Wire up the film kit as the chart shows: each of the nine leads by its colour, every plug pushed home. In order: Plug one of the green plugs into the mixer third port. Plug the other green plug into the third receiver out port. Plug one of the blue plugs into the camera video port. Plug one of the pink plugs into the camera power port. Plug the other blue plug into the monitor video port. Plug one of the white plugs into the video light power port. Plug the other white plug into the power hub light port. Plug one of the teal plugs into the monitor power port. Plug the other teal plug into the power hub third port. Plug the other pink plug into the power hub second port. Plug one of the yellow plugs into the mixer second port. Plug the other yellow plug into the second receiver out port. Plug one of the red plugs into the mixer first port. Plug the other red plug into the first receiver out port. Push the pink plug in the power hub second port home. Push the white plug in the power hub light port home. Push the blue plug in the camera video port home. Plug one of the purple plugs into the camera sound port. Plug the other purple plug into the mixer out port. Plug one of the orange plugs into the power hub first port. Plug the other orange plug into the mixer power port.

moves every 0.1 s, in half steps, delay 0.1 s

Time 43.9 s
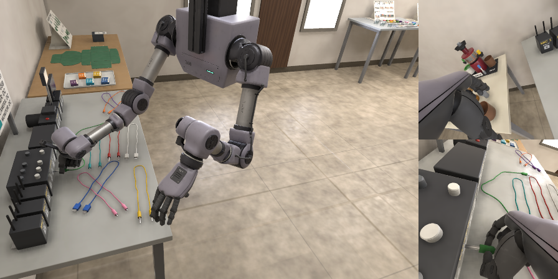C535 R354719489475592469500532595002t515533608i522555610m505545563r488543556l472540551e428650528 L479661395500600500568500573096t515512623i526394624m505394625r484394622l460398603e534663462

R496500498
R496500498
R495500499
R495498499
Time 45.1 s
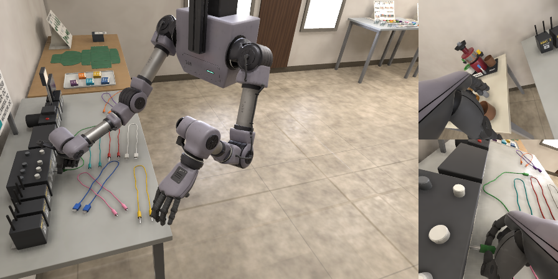C535 R352719489475592469500532595001t515534608i522555609m505545563r488543556l472540551e426648528 L479661395500600500568500573096t515512623i526394624m505394625r484394622l460398603e534663462

hold
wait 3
R496500498
R494498497
R494498497
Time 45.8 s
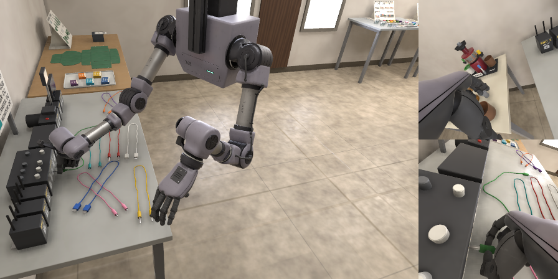C535 R352719489475592470500531595001t515534608i522555609m505545563r488543556l472540551e426648527 L479661395500600500568500573096t515512623i526394624m505394625r484394622l460398603e534663462

R491498496
R488498495
R485498495
R485496495
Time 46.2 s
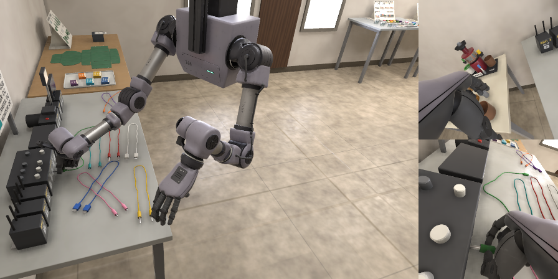C535 R351719488475592470500531595001t515534608i522555609m505545563r488543556l472540551e425647527 L479661396500600500568500573096t515512623i526394624m505394625r484394622l460398603e534663462

R485496495
R488498495
R488498495
R486498496
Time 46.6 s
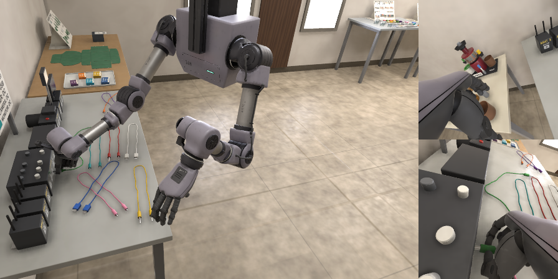C535 R350719488475592470500531595001t515534608i522555609m505545563r488543556l472540551e424645526 L479661396500600500568500573096t515512623i526394624m505394625r484394622l460398603e534663462

R485498495
R484498493
R483498494
R496498498t504517492i499483489
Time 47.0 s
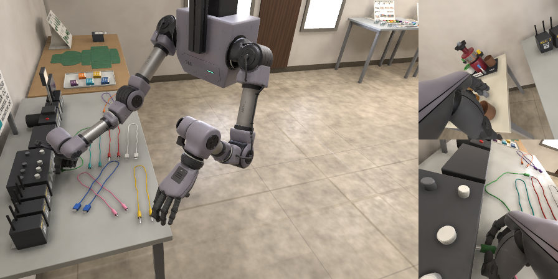C535 R350719488475592470500531595001t514534607i522555609m505545563r488543556l472540551e423644525 L480661396500600500568500573096t515512623i526394624m505394625r484394622l460398603e534663462

hold
hold
hold
hold
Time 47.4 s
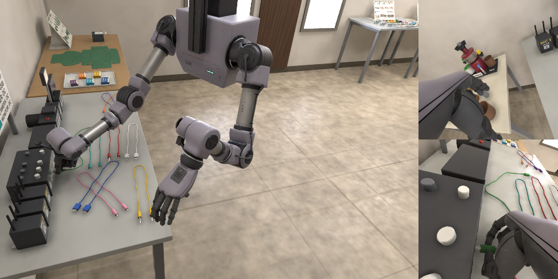C535 R350719488475592470500532595001t514534607i522555609m505545563r488543556l472540551e424646526 L479661395500600500568500573096t515512623i526394624m505394625r484394622l460398603e534663462

hold
R495498499
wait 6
R494498497
hold
R491498496
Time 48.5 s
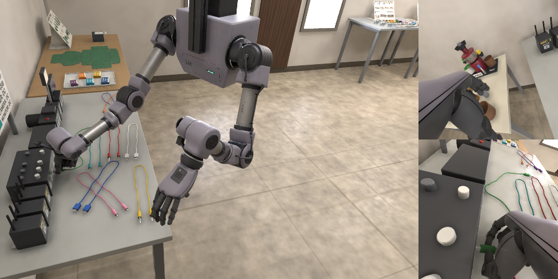C535 R350719488475592470500532595001t513534607i522555609m505545563r488543556l472540551e424645526 L479661395500600500568500573096t515512623i526394624m505394625r484394622l460398603e534663462

hold
R488496495
hold
R487496494
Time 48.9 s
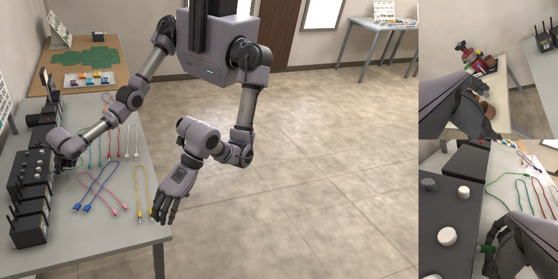C535 R350719488475592470500531595001t513534607i522555609m505545563r488543556l472540551e423645526 L479661396500600500568500573096t515512623i526394624m505394625r484394622l460398603e534663462

hold
R485496495
R485496495
R483496494
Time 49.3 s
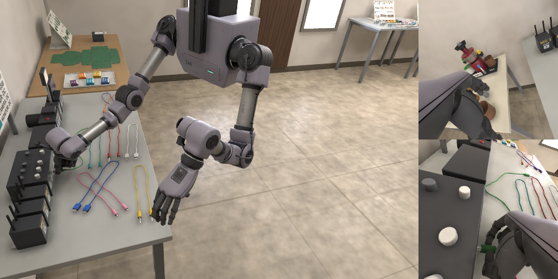C535 R349719488475592470501531595000t512535607i522555609m505545563r488543556l472540551e422644525 L480661396500600500568500573096t515512623i526394624m505394625r484394622l460398603e534663462

hold
R484496493
R484496493
R482496492
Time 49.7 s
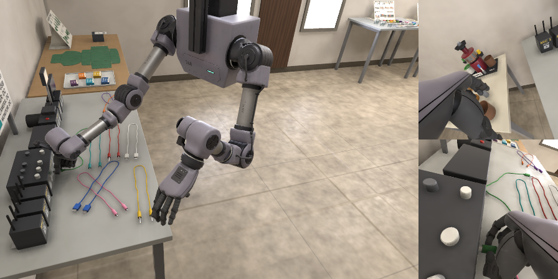C535 R349719488475592470501531595000t512535607i522555609m505545563r488543556l472540551e422643525 L480661396500600500568500573096t515512623i526394624m505394625r484394622l460398603e534663462

hold
R494496497500500500500
R495496496498500501500
hold
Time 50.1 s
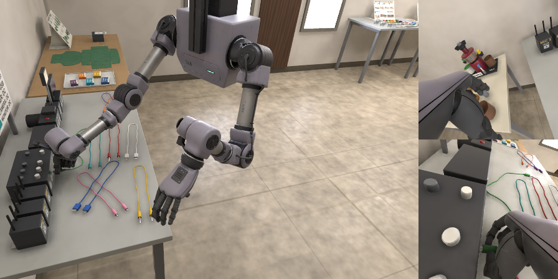C535 R349719488475592470501531595000t511535607i522555609m505545563r488543556l472540551e422643525 L479661396500600500568500573096t515512623i526394624m505394625r484394622l460398603e534664462

hold
hold
hold
R495498496501498502500t506514494i499485491
R498498497t502506498i499493497
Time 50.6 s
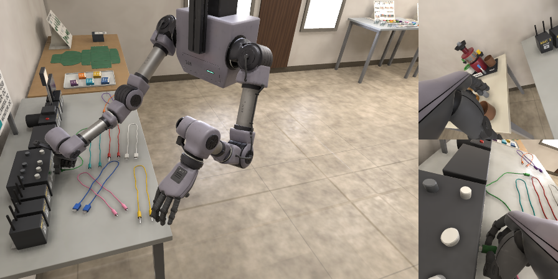C535 R349719488475592470501531595000t512535607i522555609m505545563r488543556l472540551e422644525 L479661396500600500568500573096t515512623i526394624m505394625r484394622l460398603e534663462

Rt500499500i500499500
R498498497i500501500
R504498500
R511500503t500500499i500500499
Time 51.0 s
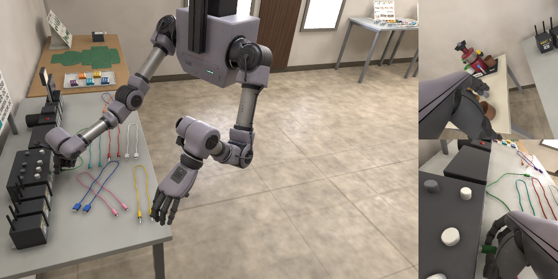C535 R349718488474592470500531595003t511533607i522557610m505545563r488543556l472540551e423645526 L479661395500600500568500573096t515512623i526394624m505394625r484394622l460398603e534663462

R516502504t500498500i500501499
R519502505t501493502i501507499m500499502r500499502l500499502
R516500504t503490502i501511500m500498506r500499505l500499504
R513500506t503494501i501509500m500498507r500499505l501498505
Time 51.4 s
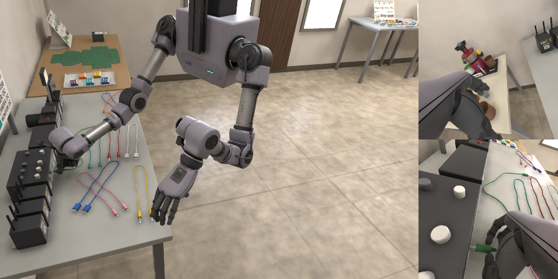C535 R353718489474592470500531595011t512527609i522563609m505544565r488542558l472539553e427649528 L479661395500600500568500573096t515512623i526394624m505394625r484394622l460398603e534663462

R506498503t502499500i500503501m500499507r500499506l500498505
Rt502502499m500500505r500499505l500499504
Rt501502500i500499500m500500504r500499504
R500500500t501501500r500499502
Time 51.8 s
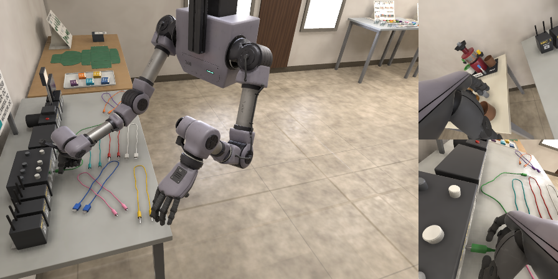C535 R354718489474592470500531595013t515526608i523566610m505543573r489541565l473538559e428650529 L479661395500600500568500573096t515512623i526394624m505394625r484394622l460398603e534663462

Rl500500501
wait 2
R503502501
R506502503
hold
R503502501
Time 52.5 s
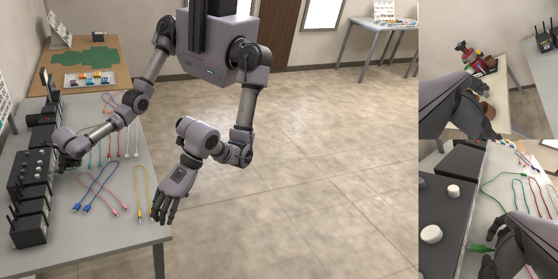C535 R354718490474592470500531595012t515527608i523566609m505543574r489540566l473538560e429651529 L479661395500600500568500573096t515512623i526394624m505394625r484394622l460398603e534663462

hold
hold
hold
Rt500503500i500497500
Rt500504500i499495500
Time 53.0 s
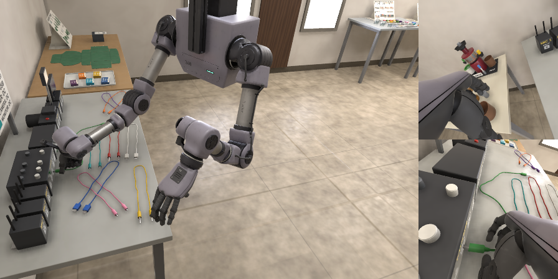C535 R355719490474592470500531595012t515527608i523566609m505543574r489540566l473538560e429651529 L479661395500600500568500573096t515512623i526394624m505394625r484394622l460398603e534663462

Rt500504500
Rt500503500i499495500
Ri499495500
Rt500502500i500495500
